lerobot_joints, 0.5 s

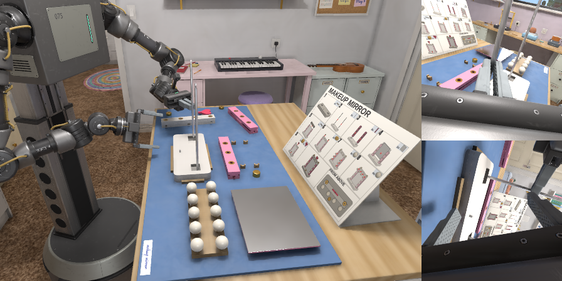R joints 0 25 -53 123 15 -35 76, 421 -34 901, 77 57 -30, -5 52 85, 110. L joints 44 37 -101 112 49 -21 -142, 522 66 974, 80 -60 0, -60 -80 0, 7. Torso joints 784. Base. Camera 879 -897 1386, -24 84 -48, 96 28 0
{"right_j1.pos": 0.4, "right_j2.pos": 25.1, "right_j3.pos": -52.5, "right_j4.pos": 122.9, "right_j5.pos": 15.0, "right_j6.pos": -34.6, "right_j7.pos": 75.9, "right_grip.pos": 100, "left_j1.pos": 44.5, "left_j2.pos": 36.7, "left_j3.pos": -100.8, "left_j4.pos": 112.4, "left_j5.pos": 49.2, "left_j6.pos": -20.7, "left_j7.pos": -141.6, "left_grip.pos": 6, "t1.pos": 783.9, "forward.pos": 0.0, "left.pos": 0.0, "turn_left.pos": 0.0}

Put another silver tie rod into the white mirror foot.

{"right_j1.pos": 0.4, "right_j2.pos": 25.1, "right_j3.pos": -52.5, "right_j4.pos": 122.9, "right_j5.pos": 14.9, "right_j6.pos": -34.5, "right_j7.pos": 76.0, "right_grip.pos": 100, "left_j1.pos": 43.9, "left_j2.pos": 36.3, "left_j3.pos": -100.9, "left_j4.pos": 111.1, "left_j5.pos": 49.2, "left_j6.pos": -19.7, "left_j7.pos": -141.3, "left_grip.pos": 0, "t1.pos": 783.9, "forward.pos": 0.1, "left.pos": 0.0, "turn_left.pos": 0.0}
